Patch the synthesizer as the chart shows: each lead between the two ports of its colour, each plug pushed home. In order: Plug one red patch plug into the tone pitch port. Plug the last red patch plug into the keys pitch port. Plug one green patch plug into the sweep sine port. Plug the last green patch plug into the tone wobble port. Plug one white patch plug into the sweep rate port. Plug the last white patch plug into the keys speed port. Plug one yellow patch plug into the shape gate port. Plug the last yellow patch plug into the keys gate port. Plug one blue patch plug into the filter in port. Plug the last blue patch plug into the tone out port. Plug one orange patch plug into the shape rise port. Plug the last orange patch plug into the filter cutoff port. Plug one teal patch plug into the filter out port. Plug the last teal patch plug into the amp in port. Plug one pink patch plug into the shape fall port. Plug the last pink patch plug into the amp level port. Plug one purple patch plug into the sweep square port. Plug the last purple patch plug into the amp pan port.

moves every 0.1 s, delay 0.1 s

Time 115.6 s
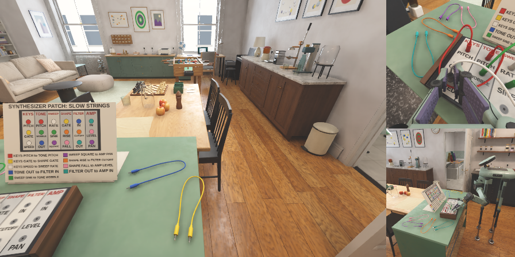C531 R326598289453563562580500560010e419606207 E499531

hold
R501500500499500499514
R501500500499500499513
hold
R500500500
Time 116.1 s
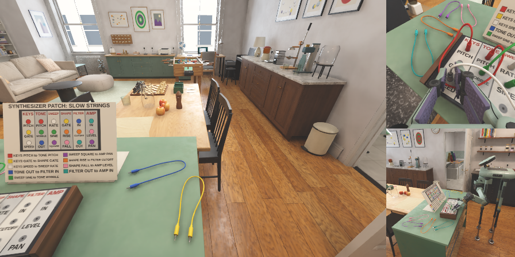C531 R326598289454565561580500560019e418604207 E499531

hold
hold
R500499499
R502496497
R504491494e500502501
R508482490498500499500
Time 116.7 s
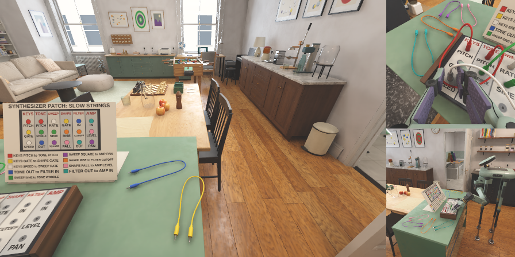C531 R326598288454565561580500560024e419604207 E499531

R512473486497500497500e497485498
R518462483495501496500e496475497
R524456485493502495500e494470501
R531455491493503495500e494468502
R538458498493505495500
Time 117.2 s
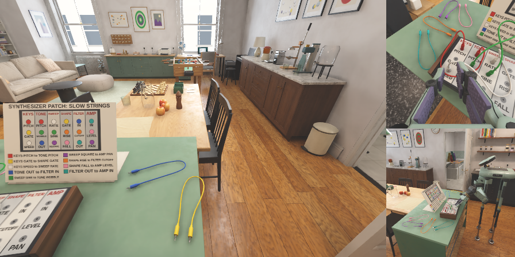C531 R334582281458571556581500559024e417595206 E499531

R544463506494507495500
R550467512495508496500
R553475516496508497500
R556479518496509498500e501481498
R558485518496509497500
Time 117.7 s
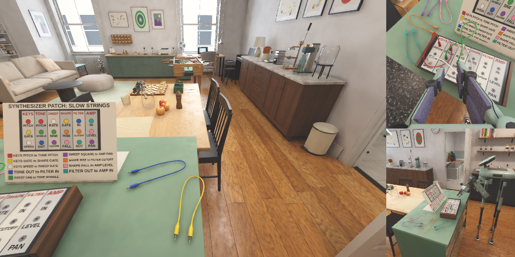C531 R358563284469579553587500550024e416582206 E499531

R560490518496509497500
R559498518496509497500
R560502518495509497500
R559508516494508497500e501491500
R558513515494508497500e501490501
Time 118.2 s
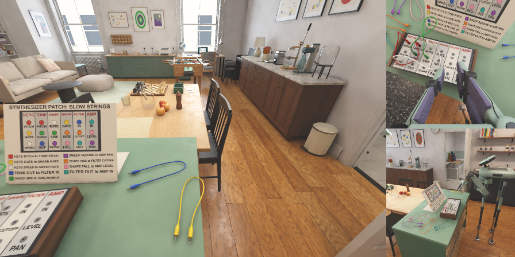C531 R390560293480584550593501536024e416578206 E499531

R559517515493508497500e500491502
R559520514492507497500e501486501
R558524513491508496500e502481502
R557525513490508496500e504472503
R557526513489509496500e505466505
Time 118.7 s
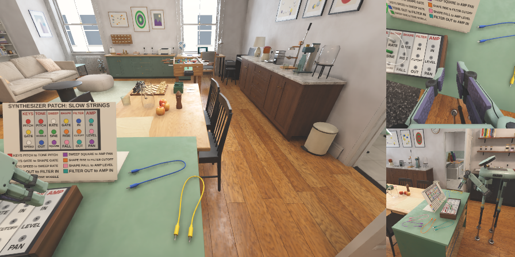C531 R420568300489591540597501524024e417569206 E499531

R557527512487509496500e502466515
R556528511487509497500e497472527
R554529510487509497500
R555529509487510498500
R555529507488510498500e492487549
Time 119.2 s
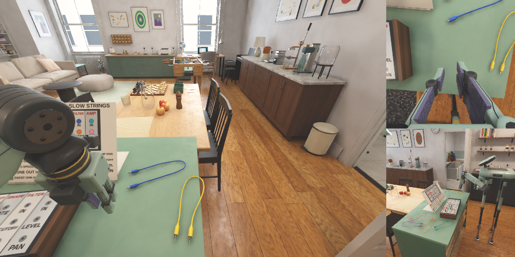C531 R450582306497598519600501508024e417553217 E499531

R556530505489510499500e493490554
R553530504491509499500
R548526502493508499500e498496552
R541522500495507499500e498506550
R530516500497505499500e500505537
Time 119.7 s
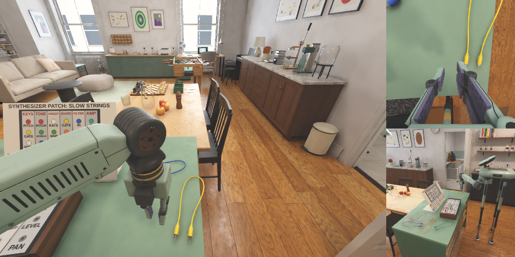C531 R478597308499600500600501491024e415547244 E499531

R519511500498503500500e502499522
R510505499
hold
hold
hold
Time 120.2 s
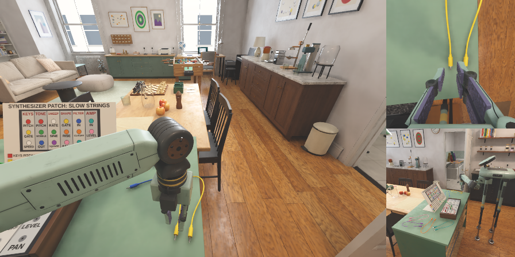C531 R487602308499600497599501486024e416547256 E499531

R500508505
R500518509500499499500
R501526510
R501530509500499500500
R501523506500499500500
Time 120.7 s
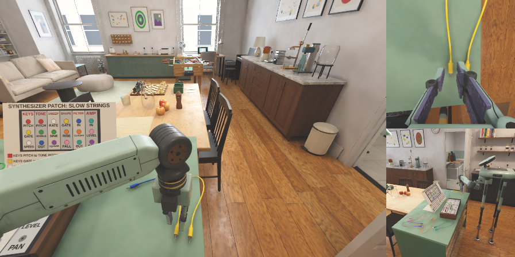C531 R487609311500600496599499487024e415549258 E499531

R500515502
hold
R500502499
R500500500
hold
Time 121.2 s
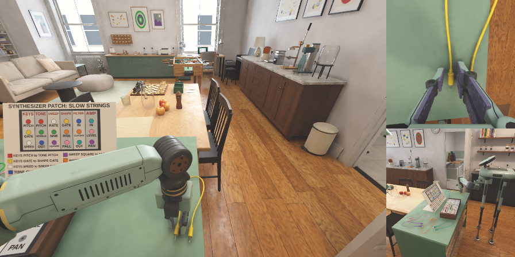C531 R487616312500600496599499488024e415551261 E499531

hold
hold
R500500500500500500476
hold
hold
hold
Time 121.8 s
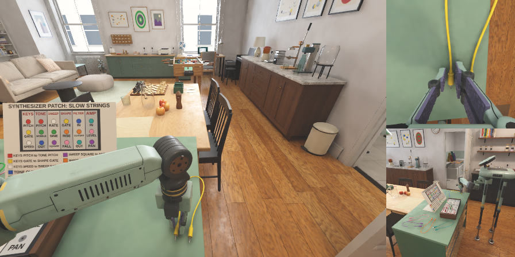C531 R487616312500600496599499488013e415551261 E499531

hold
hold
hold
hold
R499496500
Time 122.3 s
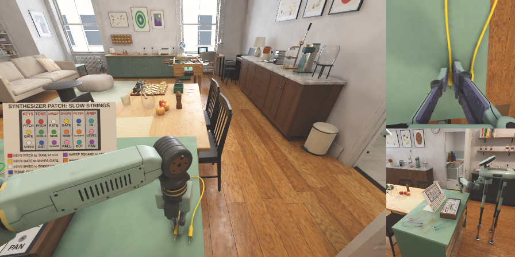C531 R487616312500600496599499488011e415551261 E499531

R498491501501500500500
R493483502502499500500
R486474503502498500500
R477468505504497500500
R467465507506496500500
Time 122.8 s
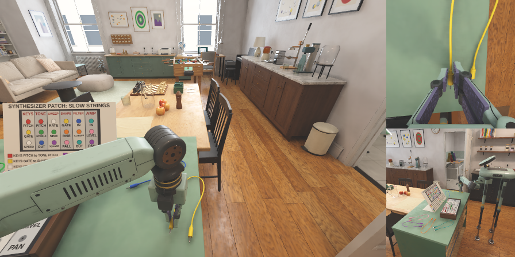C531 R483607313500600500599500490010e415550256 E499531

R459467508507495500500
R454472508508495500500
R451475509509494500500
R450477508510494500500
R449475507511494501500
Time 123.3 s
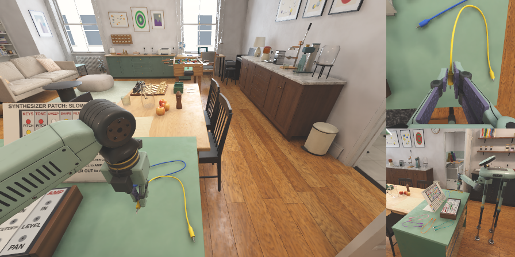C531 R460592318501599514600499499010e413554237 E499531

R449474506512494501500
R451472505513494502500
R452471504514494502500
R452470502515494502500
R452471501515494502500
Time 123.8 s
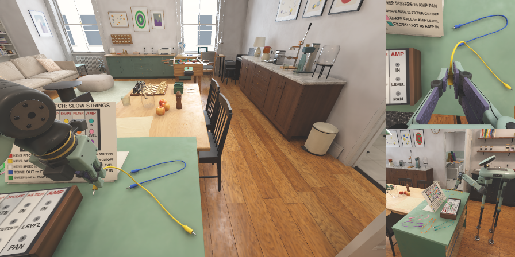C531 R433577321497593537600499510010e413561222 E499531

R452473501514494503500
R450474502514494503500
R449478502515494503500
R447484502515493504500
R446492502514493504500
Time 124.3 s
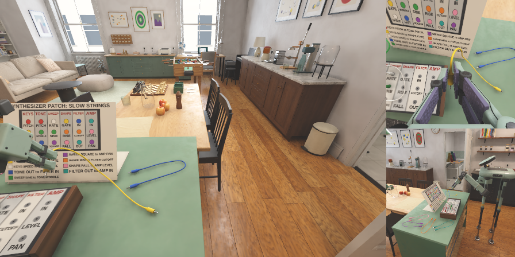C531 R406563321488579560598499520010e414569214 E499531

R447500504514494504500
R446509505514494504500
R449518505513494505500
R452526504512494505500
R459532503511495504500
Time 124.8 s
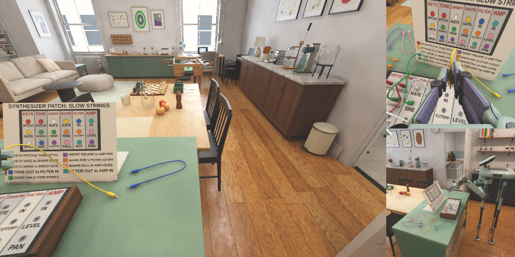C531 R378567323476562575595500531010e414584211 E499531

R466538501509496503500
R475540499507497503500
R484538497505497502500
R492534496503498501500
R496526496
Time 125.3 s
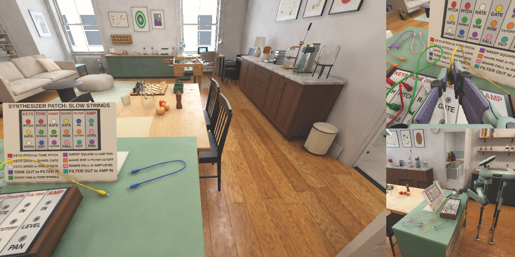C531 R363586323468550581593500537010e418605208 E499531

R498517497e507520500
R500510498500500500500e504516504
hold
hold
hold
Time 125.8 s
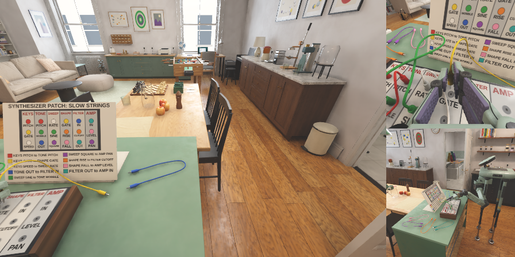C531 R362593321467549581593500537010e421614208 E499531

hold
R502505497e504508499
R504509495e506515501
R503509496e506517503
R501507498e504514506
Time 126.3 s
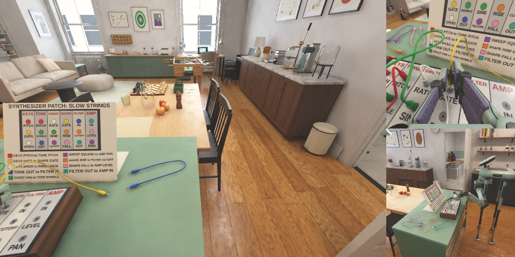C531 R363595320467549581593500537010e422617208 E499531

R500507499e503512506
R500507499e503512506
R501506497e504512505
R502506496e504509504
R502505494e503505500
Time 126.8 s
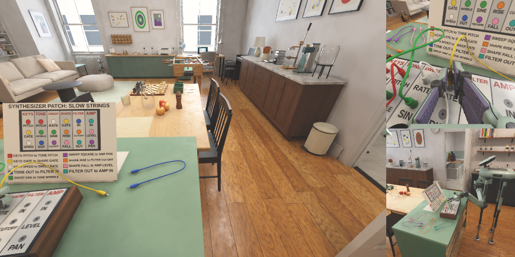C531 R364597320467547582593501537010e424624212 E499531

R503505493
R502506493e502503499
R502506494e502505502
R500506497e501504503
R500506500497500499500
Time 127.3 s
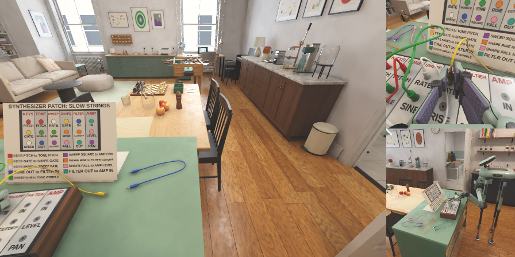C531 R365597317467547582593500537011e426627212 E499531

R499505502491500496500
R499504502485500493500
R499504502482500492500
R499504502483500493500
R499504501488500496500
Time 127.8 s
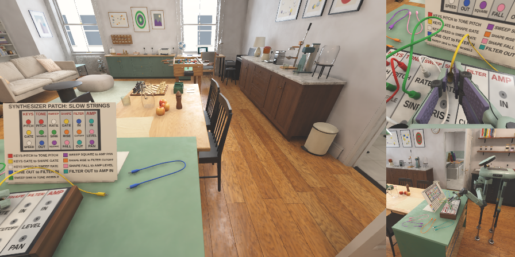C530 R364597318472565571593500537011e419616214 E499531

hold
R500505500
hold
hold
R500508499
R500511499
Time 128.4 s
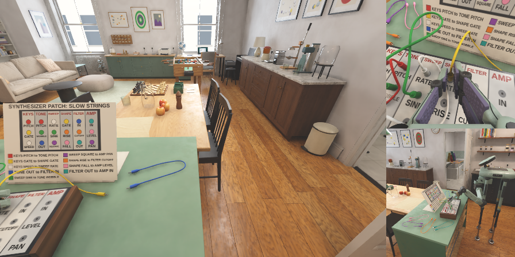C530 R364597318473570567593501537010e416610216 E499531

R500513499
R500514500
R500511500
hold
R500508501
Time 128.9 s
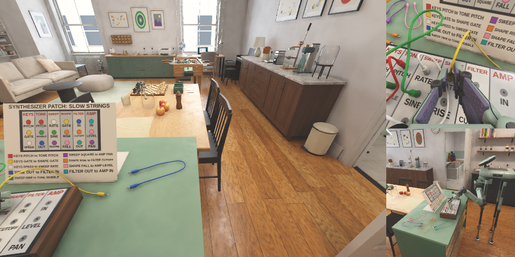C530 R364598318472569567593501537011e417612216 E499531

R500503501
hold
hold
hold
R500500500500500500500
hold
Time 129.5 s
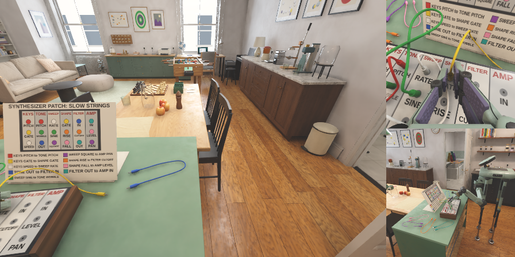C531 R364598317473570566593501537010e417611216 E499531

hold
hold
R500500500500500500514
R500500500500500500513
hold
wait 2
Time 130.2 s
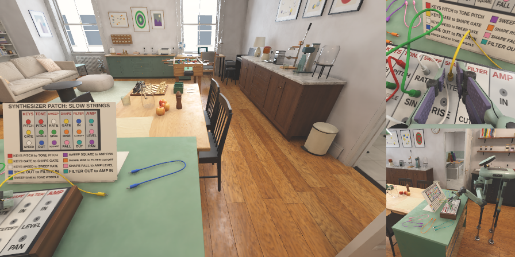C531 R364598317473570566593501537024e417611215 E499531

hold
R500499499
R502497497499500499500
R503491493498500499500
R505480487497500499500
R508469483496500498500
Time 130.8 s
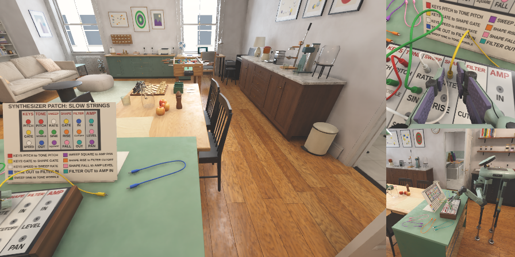C531 R365595315474571565593500537024e417609215 E499531

R512459482494499497500
R516452485492498496500
R523450492492498496500
R530454501493497497500
R537462510494495498500e499446503
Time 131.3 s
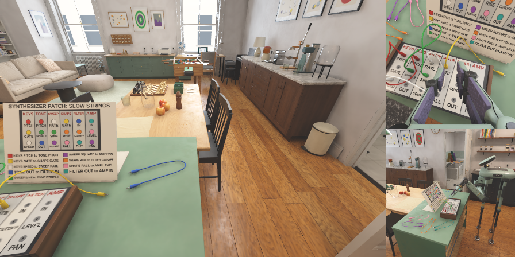C531 R374572308476580555592500540024e413589214 E499531

R542471518495494498500e505441497
R546480523497492498500e505451503
R549490527498491498500
R549502529498491498500
R547512529498490498500
